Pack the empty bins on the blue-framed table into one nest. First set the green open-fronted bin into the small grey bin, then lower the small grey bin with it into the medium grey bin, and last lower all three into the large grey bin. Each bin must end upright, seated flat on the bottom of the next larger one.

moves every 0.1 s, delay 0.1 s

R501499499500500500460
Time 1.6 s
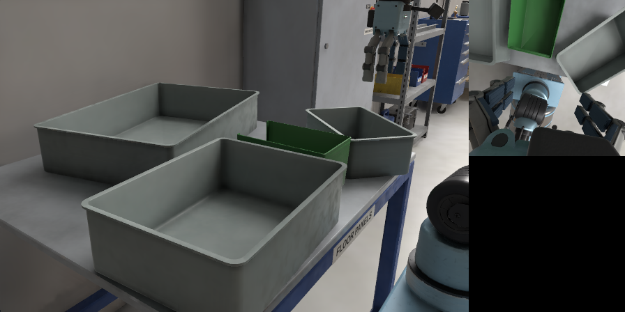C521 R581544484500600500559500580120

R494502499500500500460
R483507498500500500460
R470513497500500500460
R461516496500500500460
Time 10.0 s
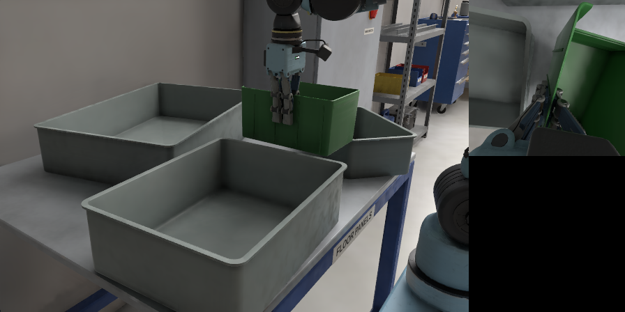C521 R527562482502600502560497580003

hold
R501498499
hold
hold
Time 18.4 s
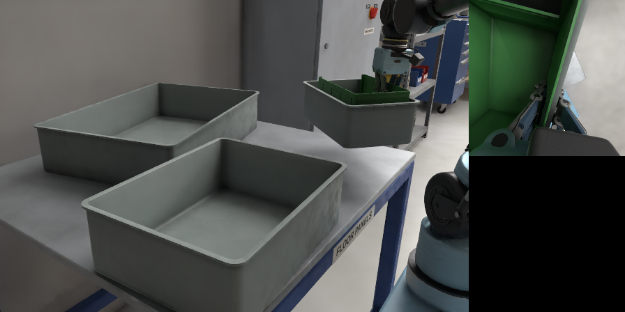C521 R602570537496600499598504520008

R490465483
R492476488499500503500
R496488495
R499494498
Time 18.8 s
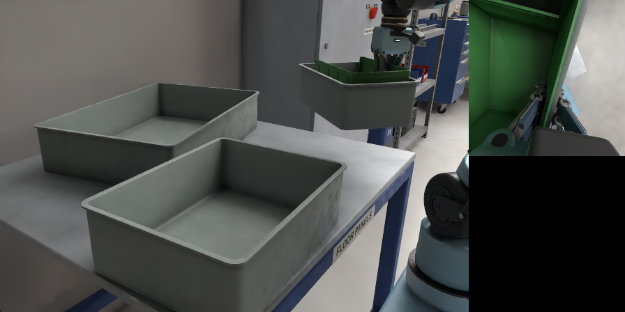C521 R598560532496600499598505520008

hold
hold
hold
hold
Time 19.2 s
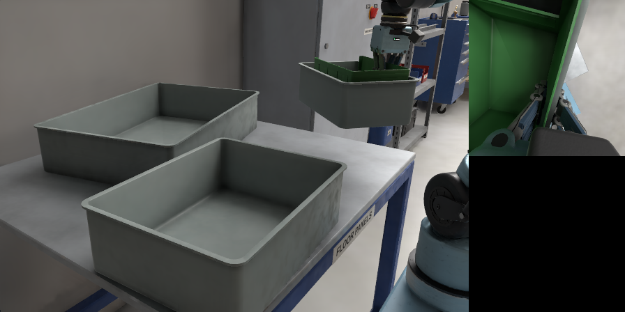C521 R598560532496600499598505520008

hold
hold
hold
hold
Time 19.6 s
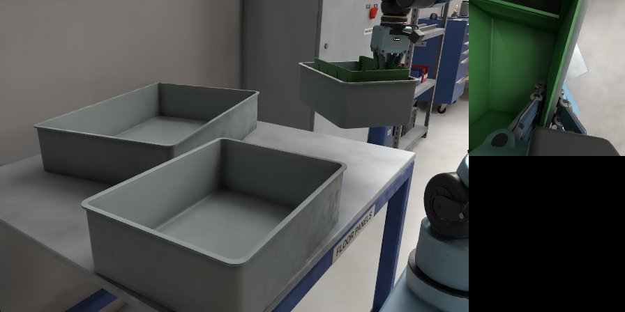C521 R598560532496600499598505520008

hold
hold
hold
hold
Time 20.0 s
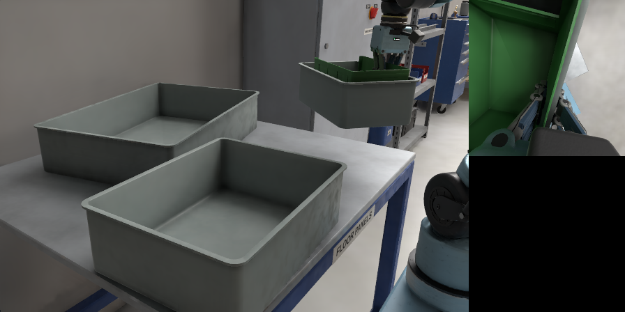C521 R598560532496600499598505520008

hold
hold
hold
hold
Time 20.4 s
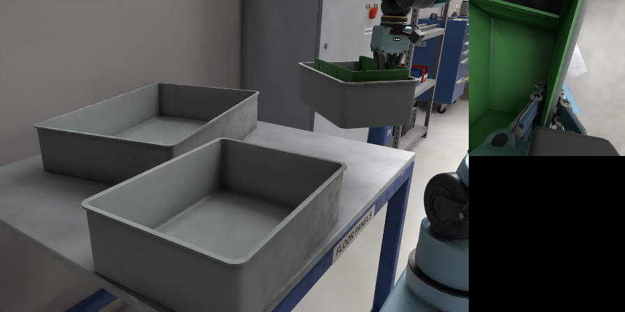C521 R598560532496600499598505520008

hold
hold
hold
hold
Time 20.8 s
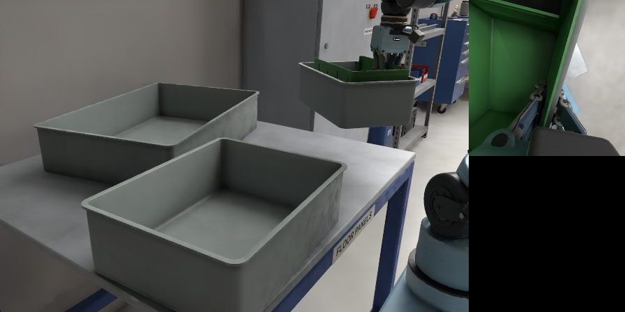C521 R598560532496600499598505520008

R500497497
R494496487500502502500
R486495474500505502500
R478495461500507502500
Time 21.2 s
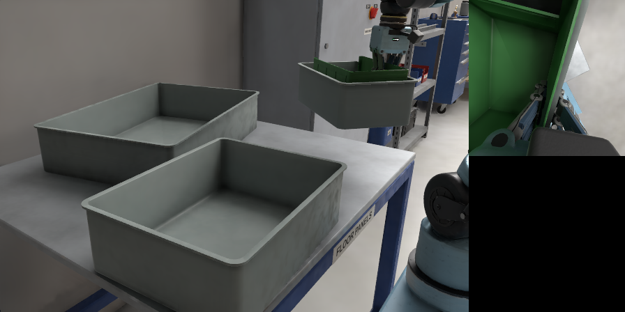C521 R595560527496600499599504517008

R474496453499508502500
R472496448499508503500
R471496448499508504500
R472496450499508504500
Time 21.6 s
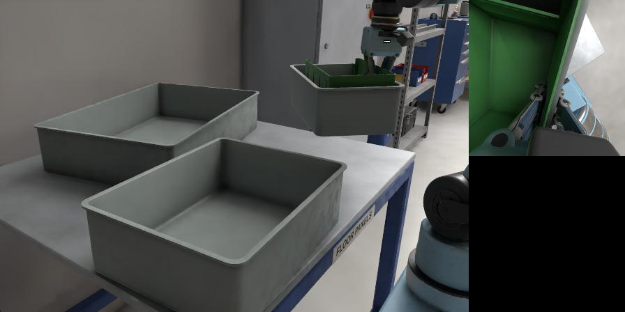C521 R584559508496600501600503504008

R473497452499507503500
R474497454499507503500
R474497455498507503500
R474495457498507504500
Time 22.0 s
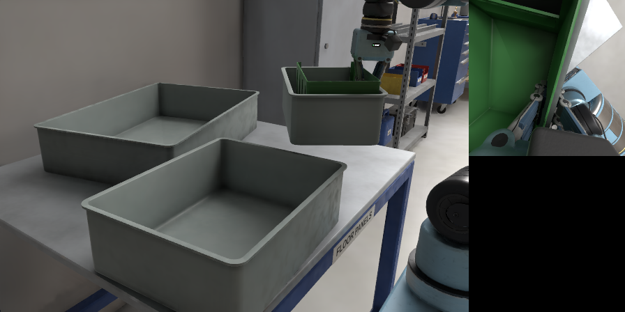C521 R573559491497600502600503492008

R474495458499506503500
R475495458499506503500
R474495458498506503500
R475495457498506503500
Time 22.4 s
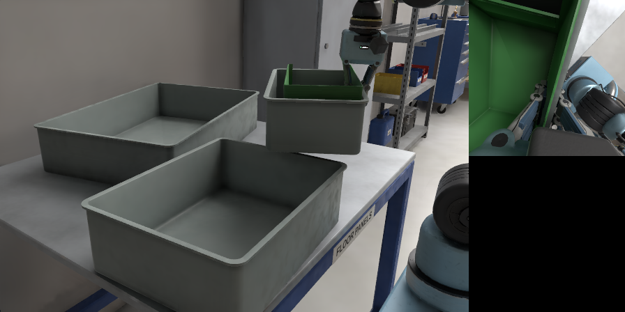C521 R562558475496600502598504482008

R474496457499506503500
R474496455499507503500
R472496454499507503500
R470496451498507503500
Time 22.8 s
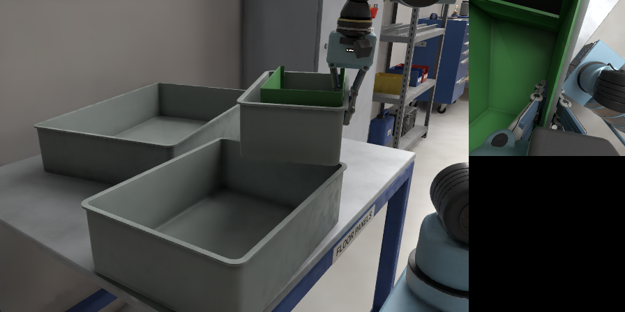C521 R551558458496600503596505472008

R469496450498508503500
R468496449499508502500
R468496449499508502500
R468496449499508502500
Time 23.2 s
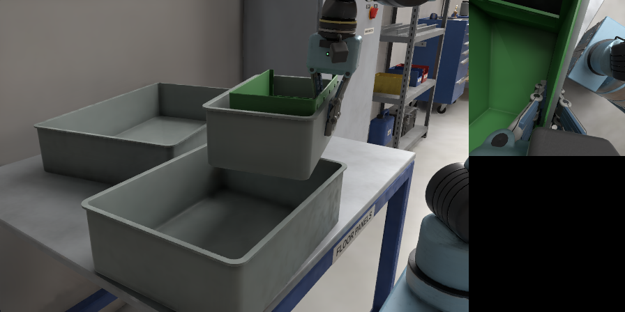C521 R538557438496600503592505461008

R468497450499508502500
R467498451500508502500
R468503453500508502500
R473515460499507503500
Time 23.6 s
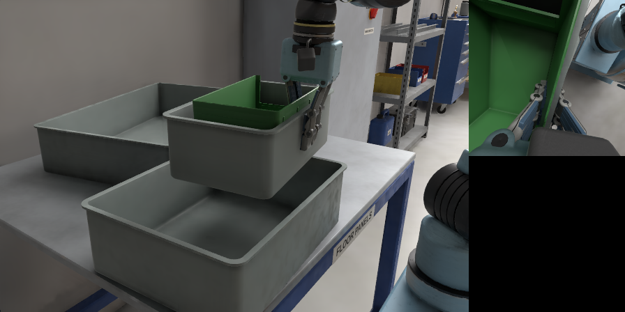C521 R525558420497600504586505450008

R480529470499505502500
R489539484
R495544493501501502500
R500547499
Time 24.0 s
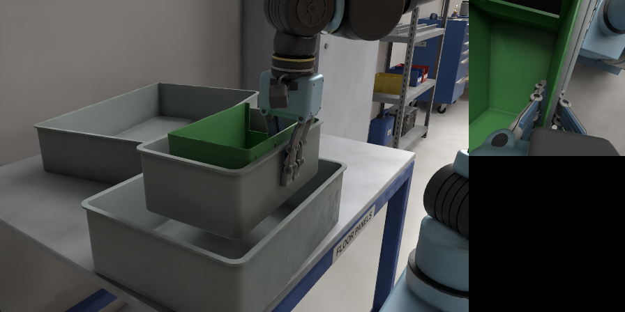C521 R519573412497600502584504446008

R500546500
R500542500
R501535499
R502526499
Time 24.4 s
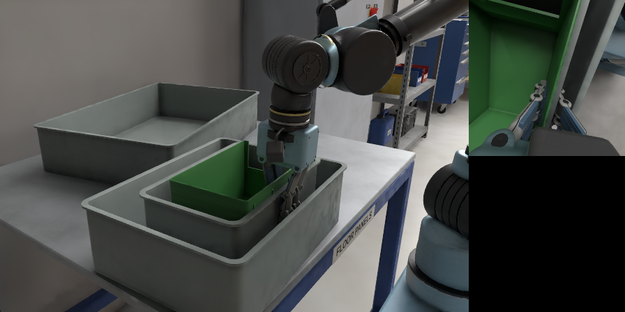C521 R519592412497600502584504446008

R502518499
R501508499
R501502499501500502514
R500502499500500501508
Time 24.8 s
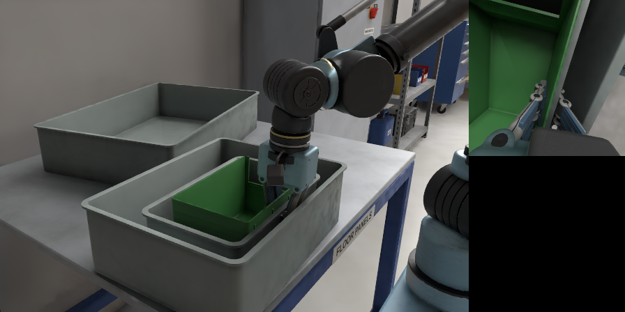C521 R519597412496600503584505446008

R500503499500500500500
hold
hold
R501499500500500500500
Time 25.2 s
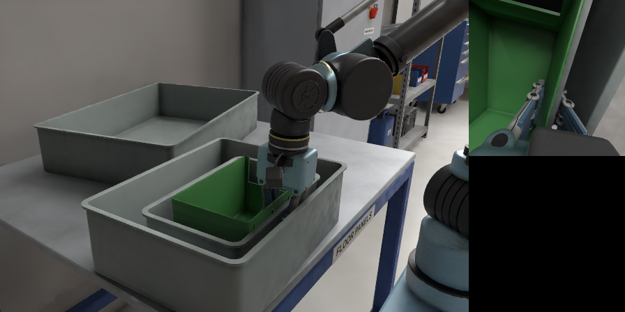C521 R519598412496600502584504446016

hold
R501499499
hold
hold
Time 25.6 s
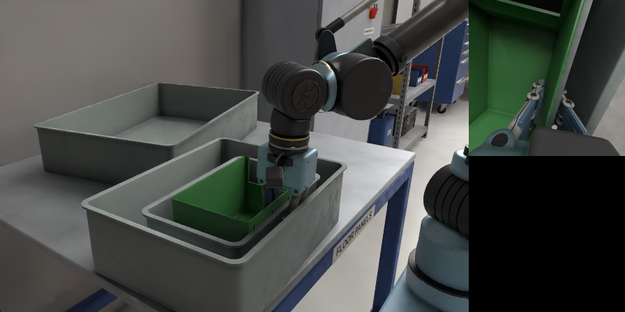C521 R519598412496600502584504446016

R501496499
R501485499
R501471499
R501457499
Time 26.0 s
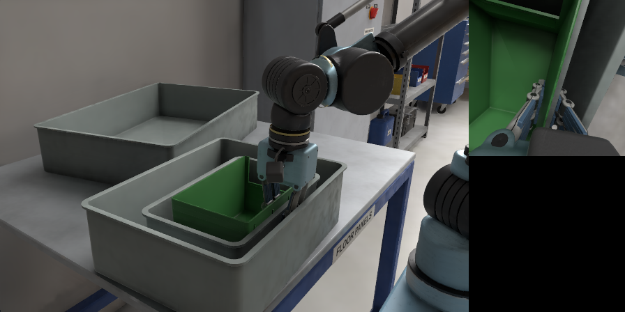C521 R519592412496600502584504446016

R502450499
R503451499
R505458497499500499540
R509473494499500498540
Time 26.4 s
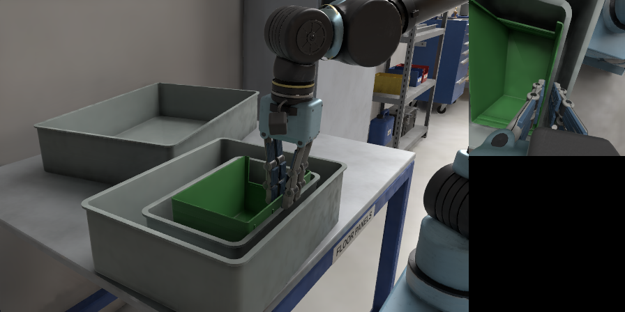C521 R520574412497600502584504446017

R513486491498500497540
R511495492499500498540
R506498496499500499519
R501499499500500500500
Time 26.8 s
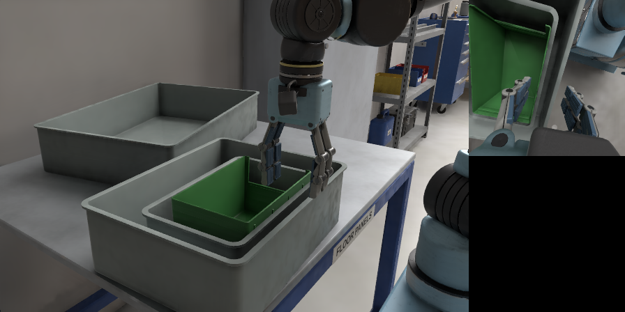C521 R524570409500600500584501446075

hold
R501499499
hold
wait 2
R500511499
